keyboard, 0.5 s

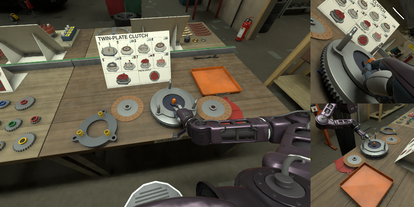R 110 523 308, -5 97 24, -17 -25 95, 22, tips 27 73 75, 19 102 98, 3 112 99, -7 27 60, -18 33 50. Base. Head -13 52. Camera 1433, 0 79 62, 100 0 0

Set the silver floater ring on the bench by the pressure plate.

> d1 r20 w5 k4 q6 l1 x2 thumb 13 2 -7
